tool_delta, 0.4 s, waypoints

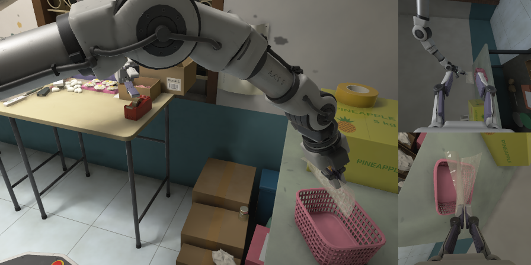R 320 392 485, 52 84 14, 80 -54 26, 2. L -179 305 788, 47 11 -88, -5 99 10, 50. Camera 1253, 2 50 86, 100 -4 0

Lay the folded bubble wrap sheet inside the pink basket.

R469522531485491518498 L500500500500500500500
